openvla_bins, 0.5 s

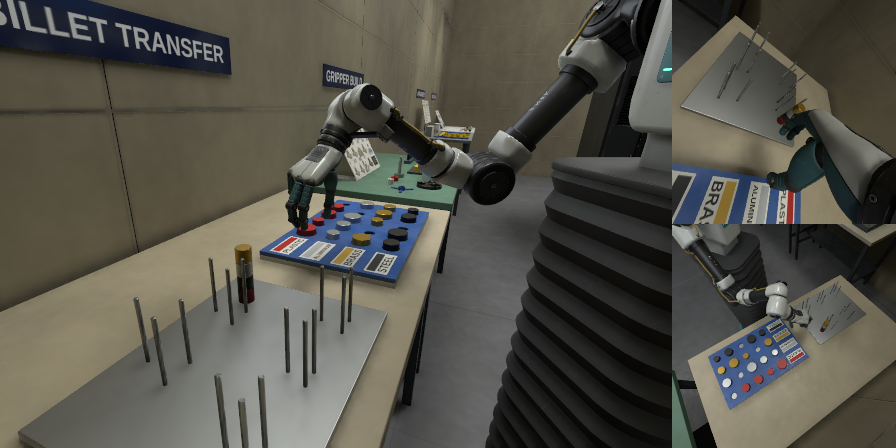R -43 -13 663, -8 92 38, -61 25 -75, 62, tips 15 8 124, 24 85 125, 6 85 126, -10 40 66, -21 39 59. Base. Camera 339, 3 -94 -34

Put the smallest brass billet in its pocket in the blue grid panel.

89 129 90 122 196 147 163 128 128 128 128 128 128 128 128 128 128 128 128 128 128 128 128 128 128
